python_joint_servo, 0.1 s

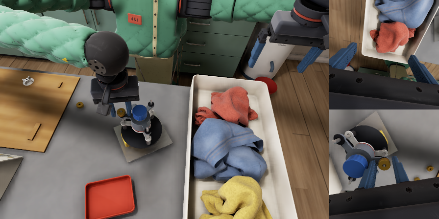R joints 111 27 -94 105 109 -91 63, 686 28 983, -1 -1 -100, 25 -97 0, 33. L joints 118 68 -83 113 114 -115 50, 593 415 1132, 0 0 -100, 0 -100 0, 110. Torso joints 454. Base. Camera 1002 172 1470, -57 -4 -82, -11 99 3
right.servo_j([1.939, 0.471, -1.643, 1.838, 1.909, -1.580, 1.106])
right.gripper.move(0.033)
left.servo_j([2.054, 1.194, -1.444, 1.968, 1.983, -2.015, 0.880])
left.gripper.move(0.110)
torso.move(0.454)
base.move(0.000, 0.000, 0.000)

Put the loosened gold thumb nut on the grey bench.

right.servo_j([1.981, 0.468, -1.694, 1.842, 1.931, -1.538, 1.567])
left.servo_j([2.054, 1.195, -1.444, 1.969, 1.983, -2.014, 0.880])
